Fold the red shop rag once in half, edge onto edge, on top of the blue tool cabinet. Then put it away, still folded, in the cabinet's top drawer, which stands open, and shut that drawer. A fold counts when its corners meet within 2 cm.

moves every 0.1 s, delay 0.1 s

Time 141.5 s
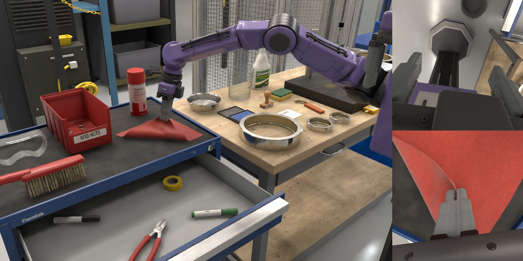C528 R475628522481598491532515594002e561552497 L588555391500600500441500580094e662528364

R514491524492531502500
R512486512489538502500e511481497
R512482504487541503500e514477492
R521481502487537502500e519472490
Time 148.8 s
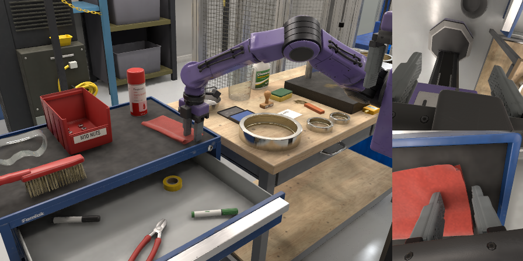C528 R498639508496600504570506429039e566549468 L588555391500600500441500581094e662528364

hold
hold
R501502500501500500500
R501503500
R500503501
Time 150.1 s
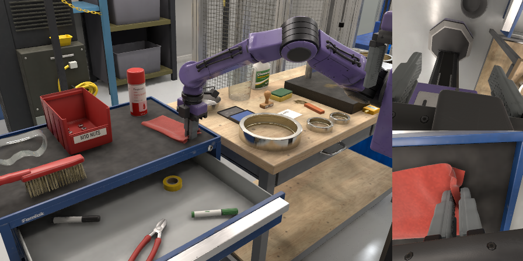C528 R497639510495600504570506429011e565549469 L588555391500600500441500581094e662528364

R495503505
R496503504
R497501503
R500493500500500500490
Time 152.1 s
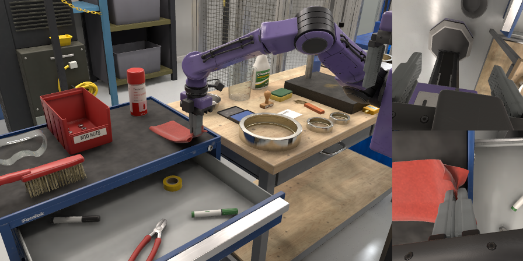C528 R502629495499600500571500429004e573542462 L588555391500600500441500581094e662528364

R537510428493499494500e527493473
R539522432493499494500e524497474
R539532437493499495500e519502476
R538543444494500495500e513508478
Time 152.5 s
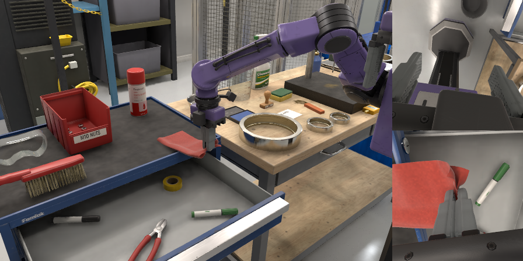C528 R512631473505600493571491430004e581540454 L588555391500600500441500581094e662528364

R536552449494500495500e505509485
R535557453495500496500e499510491
R534558455495500497500e496511492
R533556458496500498500e493511496
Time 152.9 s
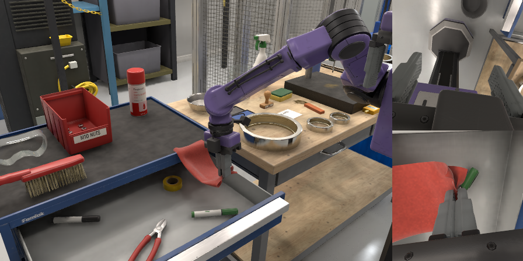C528 R523645456510599487570484431004e584542448 L588555391500600500441500581094e662528364

R531550461497500498500e494512495
R526541468
R519531476
R511519485
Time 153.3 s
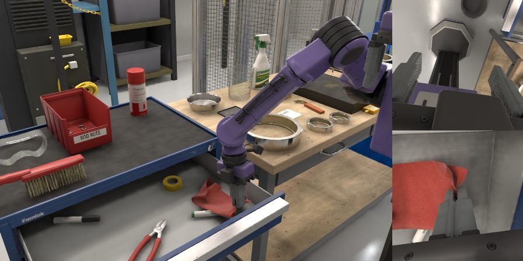C528 R532662444512598484570480431004e582546446 L588555391500600500441500581094e662528364

hold
hold
hold
hold
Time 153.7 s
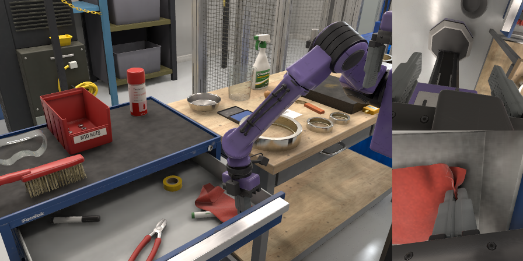C528 R535666440512598484570480431004e582548445 L588555391500600500441500581094e662528364

hold
hold
R496491506501500501500
R491482512502500502500
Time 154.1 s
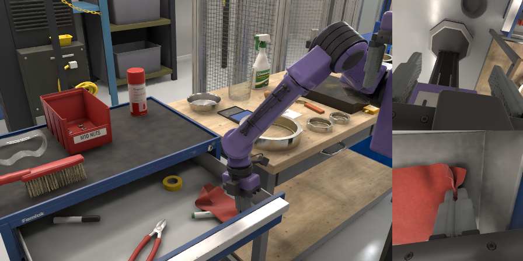C528 R535666440512598484570480431004e582548445 L588555391500600500441500581094e662528364

R486471519504500503500e506483509
R483466523505500503500e507480512
R481463526505500504500e508481511
R479463528505500504500
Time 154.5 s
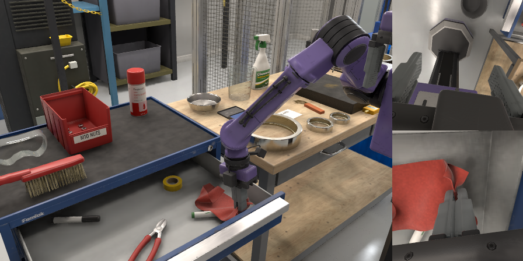C528 R532660444510599486570484431004e583544447 L588555391500600500441500581094e662528364

R478464529505500504500
R477465530505500503500
R477466532505500503500
R476467532505500503500
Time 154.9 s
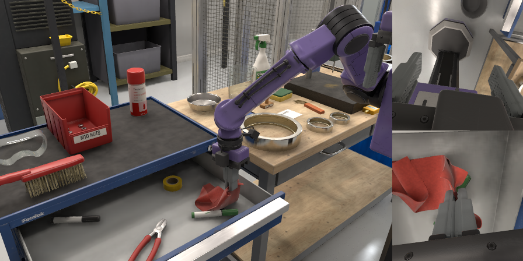C528 R524648454505600492571491430004e585539450 L588555391500600500441500581094e662528364

R476467532505500504500
R476468531505500504500e500495507
R479472528e500496505
R484478522504500502500e499498504
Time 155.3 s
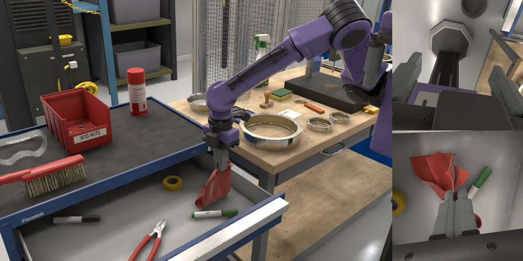C528 R518639463502600496571496430004e585537453 L588555391500600500441500581094e662528364

R490486514e499498503
R494492508e500499501
hold
hold
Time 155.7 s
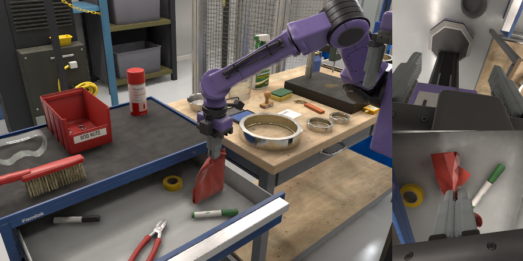C528 R514633468500600500571499430004e585536454 L588555391500600500441500581094e662528364

hold
hold
hold
hold
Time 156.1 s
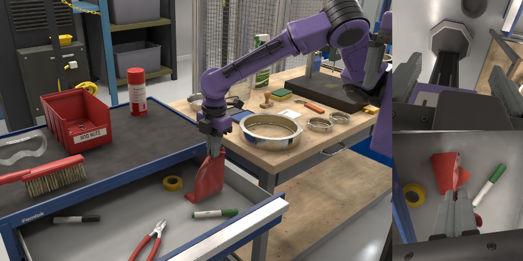C528 R514633469500600500571500430004e585536454 L588555391500600500441500581094e662528364

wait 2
R505506493499500500500
R510512486498500499500
R516519479497500498500
R519523475496500498500
R521525472496500497500
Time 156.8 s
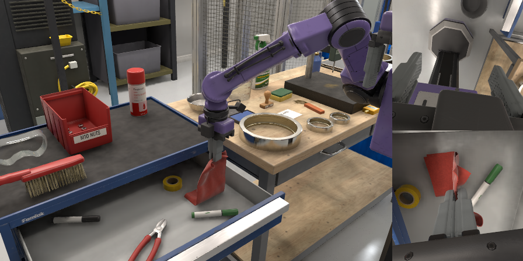C528 R516636466501600498571498430004e585537453 L588555391500600500441500581094e662528364

R522526471496500497500
R522526471496500497500e501506491
R522527471495500497500e501507491
R522528472495500497500
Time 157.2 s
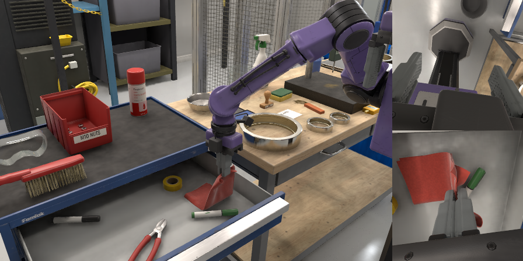C528 R522643457504600495571494430004e586538451 L588555391500600500441500581094e662528364

R521530473495500497500
R520532475495500497500
R518533477495500496500
R517534478495500496500
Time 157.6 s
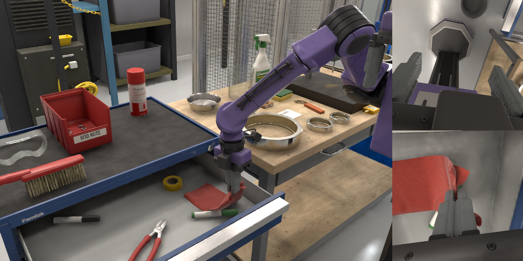C528 R529653448507599489571487431004e585541448 L588555391500600500441500581094e662528364

R516534479496500496500
R514530482496500497500
R512524485e492512496
R508515491497500499500e495508497
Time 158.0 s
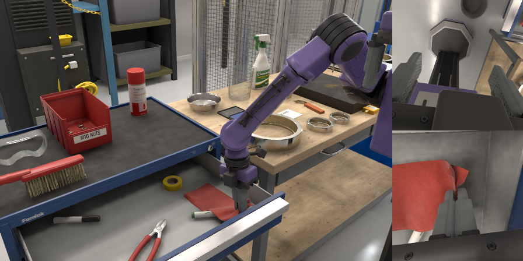C528 R533662442511598485570482431004e582545448 L588555391500600500441500581094e662528364

Re498505498
R502503498
hold
hold
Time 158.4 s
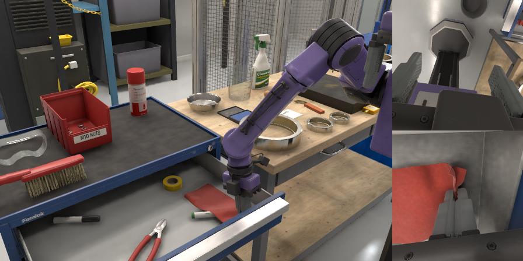C528 R535666440512598483570480432004e580547447 L588555391500600500441500581094e662528364

hold
hold
R500499500500500500520
hold
hold
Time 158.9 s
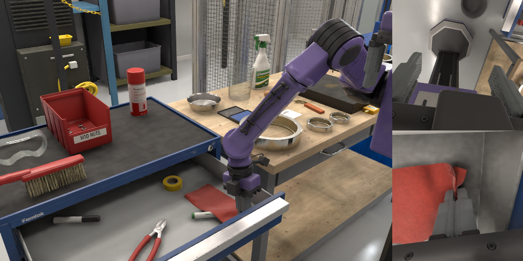C528 R535666440512598483570480432013e580547447 L588555391500600500441500581094e662528364

R500497500
R500491500501500500500
R500482500502500501500
R500470500503499501500
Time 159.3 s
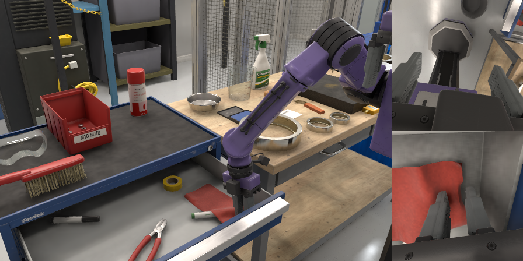C528 R535666440512598483570480432024e581546447 L588555391500600500441500581094e662528364

R500460499504498502500e521475505
R500456498504495503500e520470512
R500457497504494504500e520471514
R500464498503493503500e517477512
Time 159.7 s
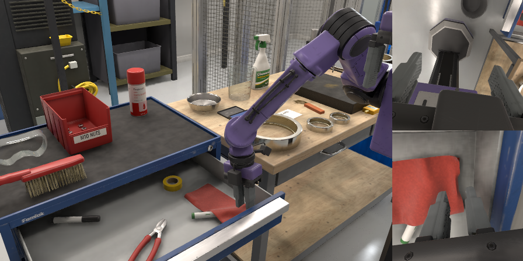C528 R535656440510599487572483432024e586540448 L588555391500600500441500581094e662528364

R500473498503495502500e514484509
R500483499502496501500e508491505
hold
R499496499
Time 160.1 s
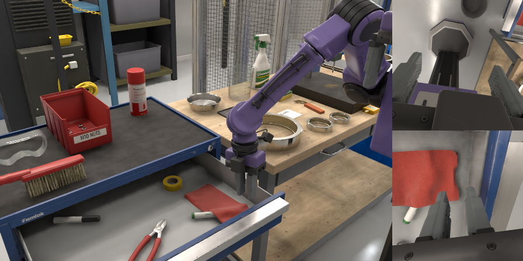C528 R535646439508599490576488436024e591534451 L588555391500600500441500581094e662528364

hold
hold
hold
R502491497501495502500e506494504
